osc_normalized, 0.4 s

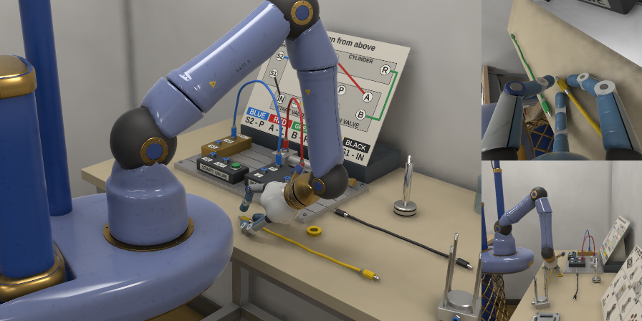R 337 123 18, -25 76 -60, 18 -57 -80, 24, tips 0 -21 147, 18 7 146, -18 8 146. Base. Camera -334 -1049 731, 44 80 -40, 87 -48 0

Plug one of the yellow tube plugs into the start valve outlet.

[0.000, -0.001, -0.009, 0.000, 0.000, 0.000, 0.76, 0.000, 0.031, 0.002, -0.031, -0.020, 0.000, 0.026, -0.015, -0.002, 0.000, 0.000, 0.000]
